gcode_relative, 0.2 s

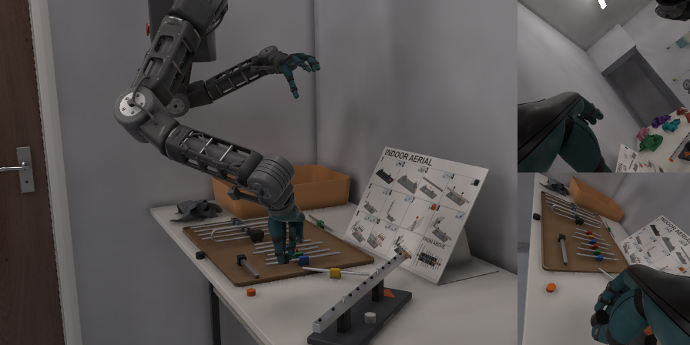R 167 -510 129, 0 1 -100, 49 87 0, 17, tips 15 30 124, 24 61 126, 6 62 125, -10 41 58. L 359 121 459, 25 -66 -71, -24 67 -70, 96, tips 15 12 123, 21 -106 124, 4 -106 125, -13 -107 122. Base. Camera -70 -1809 579, 14 97 -20, 99 -15 -4

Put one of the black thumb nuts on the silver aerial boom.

T1 G91 G1 X26.3 Y-50.7 Z5.6 A0.0 B0.2 C-12.1 S1.5
T1 M100 (thumb) 0.8 5.3 -2.2
T1 M100 (index) -0.8 -2.0 -0.9
T1 M100 (middle) 0.0 -2.6 -1.1
T1 M100 (ring) 0.0 0.4 -1.0
